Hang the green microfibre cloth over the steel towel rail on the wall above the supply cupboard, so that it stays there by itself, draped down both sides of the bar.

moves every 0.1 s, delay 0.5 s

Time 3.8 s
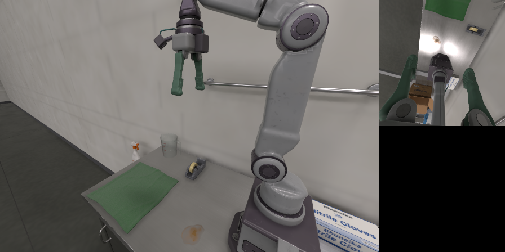C522 R499516350500600501555499583100

hold
R497507501
R493518503500500500495
R488529506
R483539508500500501497
R481546509
R480548510500500501496
R479549510
R479549509501500501497
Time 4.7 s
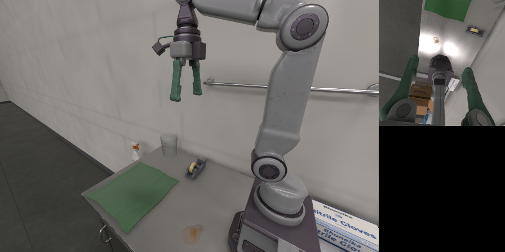C522 R498519351500600501555499583095

R480548509
R479548510501500501497
R479549510
R479549510500500501496
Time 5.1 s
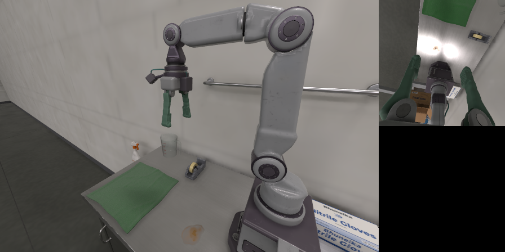C522 R489542355499600500555500583088

R479548510
R479548510501500501497
R479549510
R479549510500499501497
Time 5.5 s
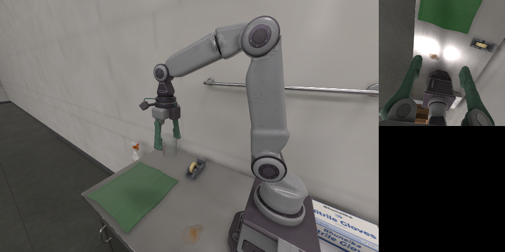C522 R480564359499600501555500584082

R479549510
R480549509501500501500
R482550508
R484551507
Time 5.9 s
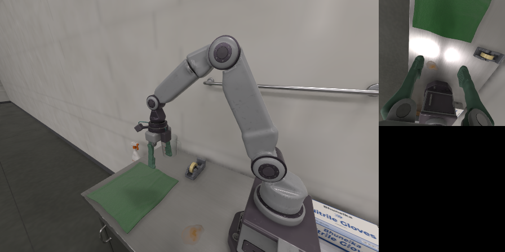C522 R471585364498600501555500584075

R488550506
R493548504500500501497
R496541502
R498531501
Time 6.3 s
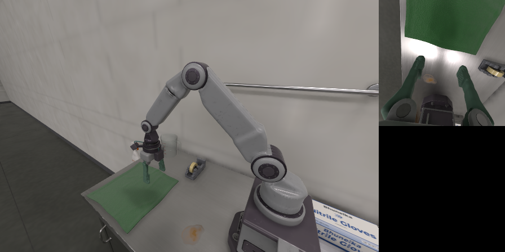C522 R462608368498600502554500584072

R499518500
hold
hold
R500500500
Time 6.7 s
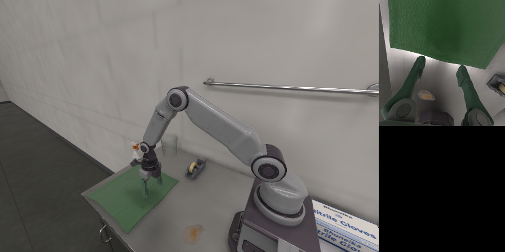C522 R458627369498600501554500584070

hold
R501503501
R502513502
R504521502501499500500
R504520502
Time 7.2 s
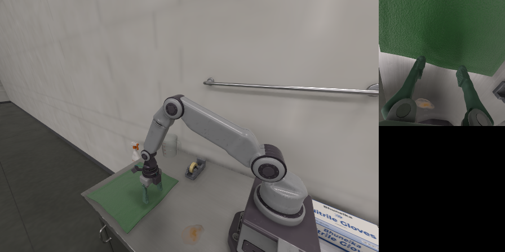C522 R458636370497600502554500584069

R503515502
R501509501
R500504500
R500503500
hold
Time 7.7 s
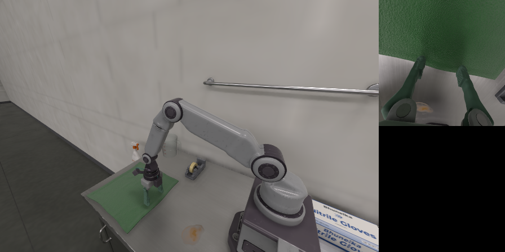C522 R459640370497600502554500584069

hold
hold
hold
R500502500500500500490
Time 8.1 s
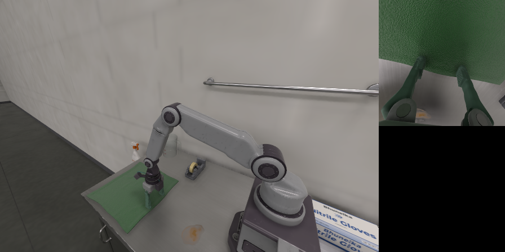C522 R460645371497600502554500584069

hold
R500503500500501500490
R501503500500502500490
R501503500500502500490
R501503500500501500490
R501502499500501500490
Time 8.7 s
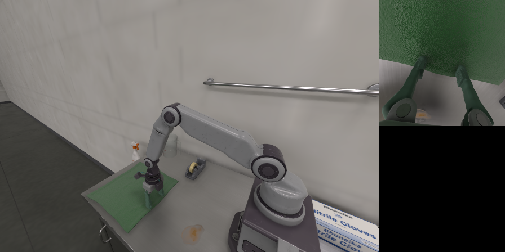C522 R459645371497600502554500584060

R501502499500501500490
R501503500500501500490
R501503500500502499490
R501502500500502499490
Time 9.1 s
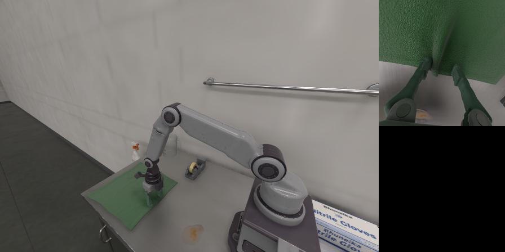C522 R459645371497600502555500583043

R500502499500501500490
R500502499500501500491
R500502500500501500494
hold
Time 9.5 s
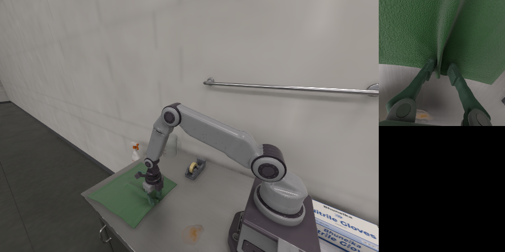C522 R459646371496600502557500582027

hold
R502490499501500499500
R503476499503500498500
R504462499504500497500
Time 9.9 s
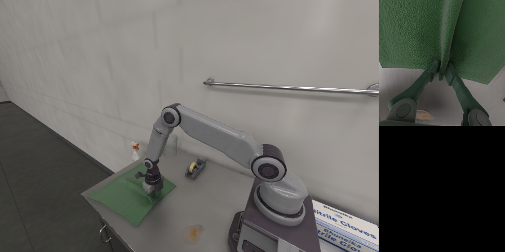C522 R459646371497600502558500581008

R504453498505500496500
R506448498506499496500
R508446500507499495500
R511447501508500494500
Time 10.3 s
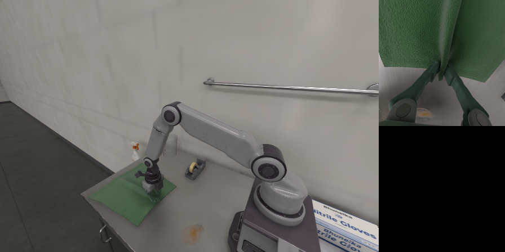C522 R460644371497600503559499581006

R514448502510500493500
R518448504511500493500
R520448505511500492500
R521449506511500492500
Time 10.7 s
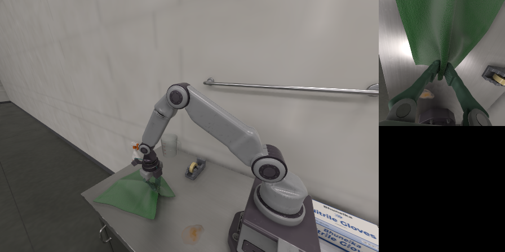C522 R462622370503599512558489581006

R521449506512500492500
R521449506512500491500
R521449506512499491500
R521448506512499491500
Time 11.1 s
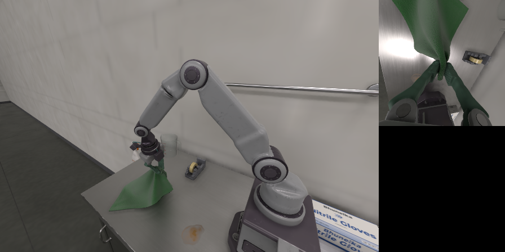C522 R468601371510596525556474578006

R521448505512500492500
R520449505512500492500
R520449506512500491500
R521449506512500491490
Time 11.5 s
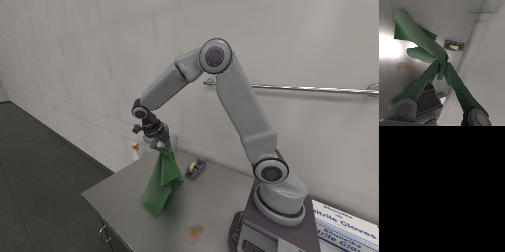C522 R478576374522588543551452571006

R521449507511500492500
R520448508511500492500
R521449508511500492500
R521449509511500493500
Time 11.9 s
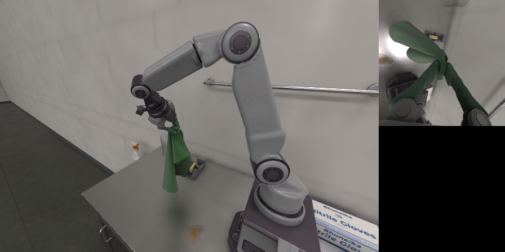C522 R487553376531575558544435562006

R521449510511500493500
R521449510511500492500
R520449510512499492500
R520449510512499492500
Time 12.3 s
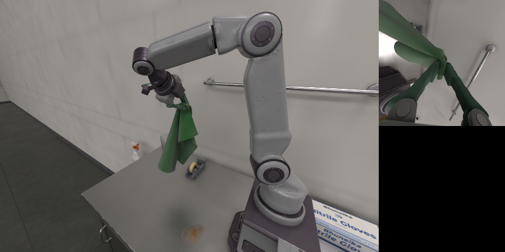C522 R496530380539561569536421550005

R520449510511500493500
R520449510511500493500
R520449510512499492500
R520449510512499492500
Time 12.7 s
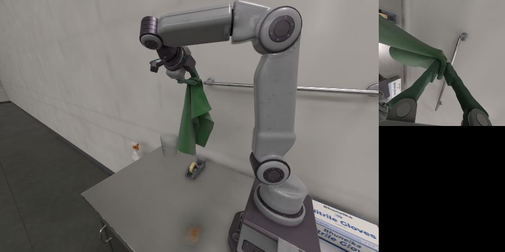C522 R505507384544545578527411536004

R520449510511500493500
R520448510511500493500
R520448510512499492500
R519448510512499492500
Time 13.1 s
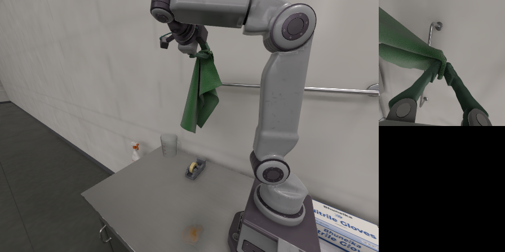C522 R514485388547527584517404522004

R519448510512499492500
R519448510512499492500
R521450513512499492500
R525458521512499492500
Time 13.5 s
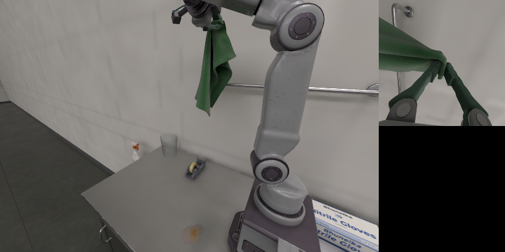C522 R523465391549512586509401508004

R529469529511499493500
R532483536509499494500
R532494540507499495500
R531499540505499496500
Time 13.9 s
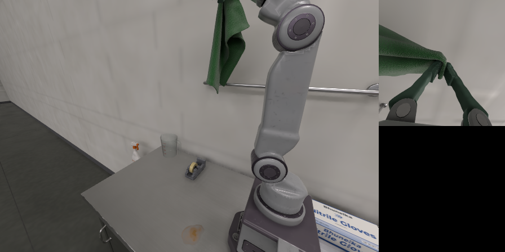C522 R533440396549490587497401490004

R528501538504499497500
R522502531504499497500
R515502522
R508501512
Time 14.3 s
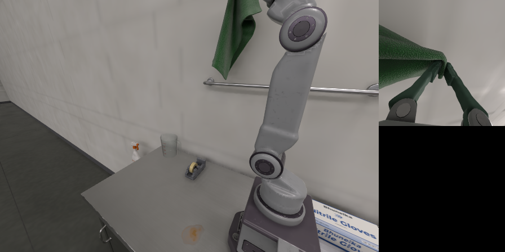C522 R547429409547474584488404477004

hold
hold
R499501501501500500500
hold
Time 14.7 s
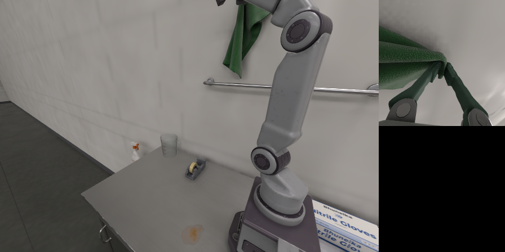C522 R558429423545467583484406471004

hold
hold
hold
R500510500499500500500
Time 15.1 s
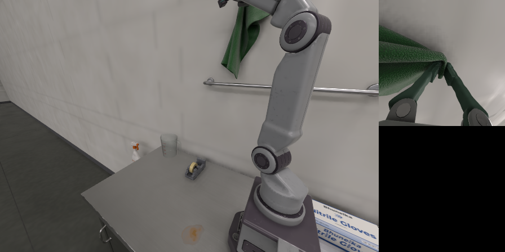C522 R560429425545467583484406471004

R500522500497500501500
R500533500494500503500
R500541499492500504500
R500546500491500505500
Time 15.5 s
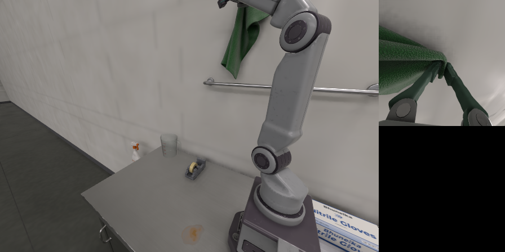C522 R559429425545466583484406470004

R500548500491500505500
R500548500491500505500
R500548499490501505500
R499548498490501505500
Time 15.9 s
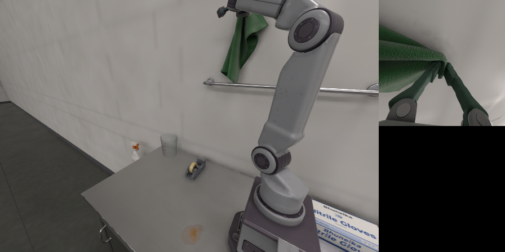C522 R559440425545473585487404476004

R496545493491500505500
R488531481492500505500
R479516469493500504500
R475508463493500503500
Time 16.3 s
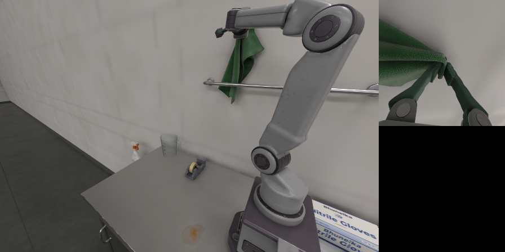C522 R559461425547487588493401488004

R475505462494500503500
R476510463494500503500
R477516464494500503500
R477521465493501504500
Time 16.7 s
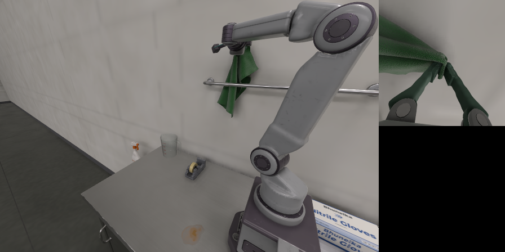C522 R555478419547500588500400500004

R478525467492501504500
R481532472493500504500
R485538478493500504500
R488542483493501503500
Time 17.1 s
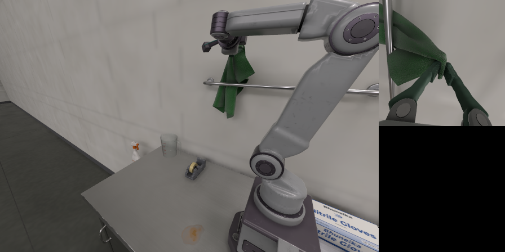C522 R546481404547509588504400508004

R491544487493500503500
R496545494492500504500
R501546502492500504500
R505546508492500504500
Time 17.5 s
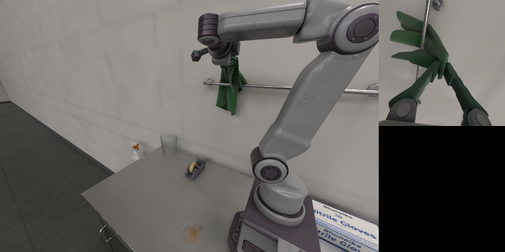C522 R537492390546519587509402517004

R508544512493500504500
R511539516493500504500
R512532519493500504500
R510523517495500503500
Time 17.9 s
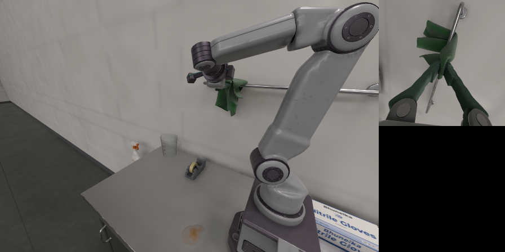C522 R533514384545531584514405528004

R508515513497499502500
R504507507498499501500
hold
hold
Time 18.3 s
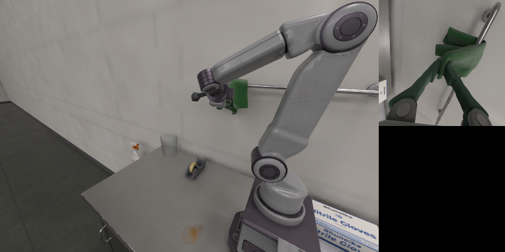C522 R537531389544541580519409536004

hold
hold
hold
hold
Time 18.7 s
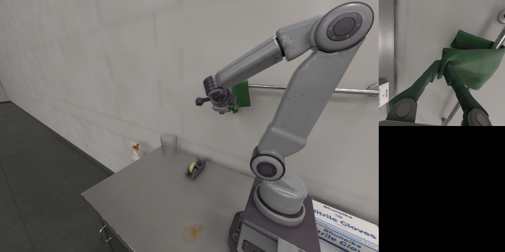C522 R540538395542547578522412541004

hold
hold
hold
hold
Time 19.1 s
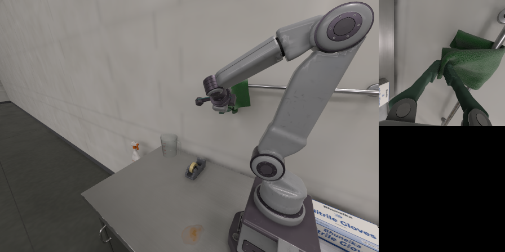C522 R540538395542547578522411541004

hold
hold
hold
hold
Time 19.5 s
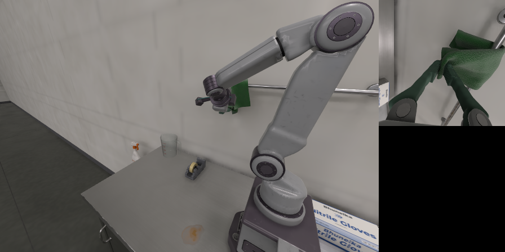C522 R540538395542546578522411541004

hold
hold
hold
hold
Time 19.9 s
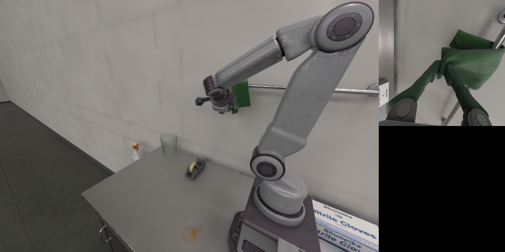C522 R540538395542546578522411541004

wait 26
R500500500500500500540
hold
hold
hold
hold
hold
R500500500500500500511
R495500494
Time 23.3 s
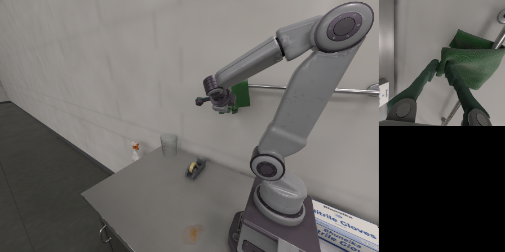C522 R540538395542546578521411541024

R488500485500500500520
R477500478
R468500474500500500526
R463500474
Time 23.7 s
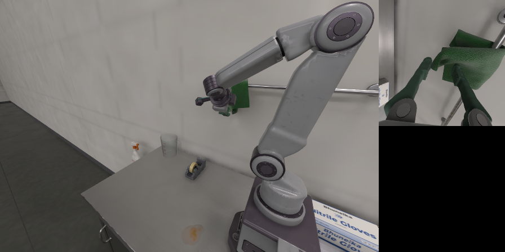C522 R540538395542547578522411541044

R461500477500500500516
R466501482
R474501487
R485500493
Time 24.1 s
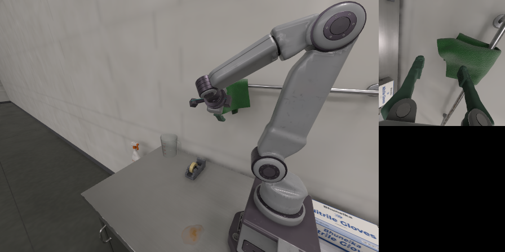C522 R533538388542546578521411541077

hold
hold
hold
R500500500
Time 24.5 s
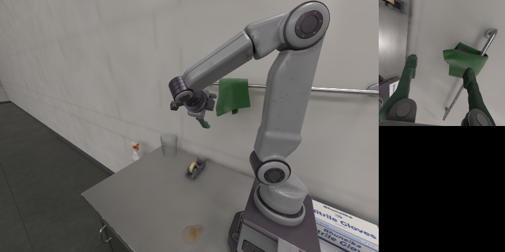C522 R517538378542546578521411541100

hold
hold
hold
hold
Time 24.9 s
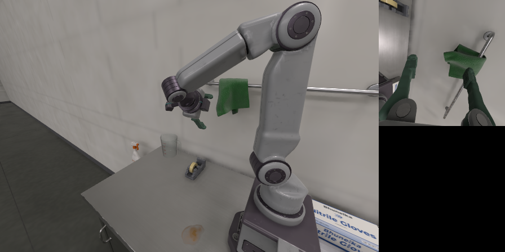C522 R515538377542546578521411541100

hold
hold
hold
hold
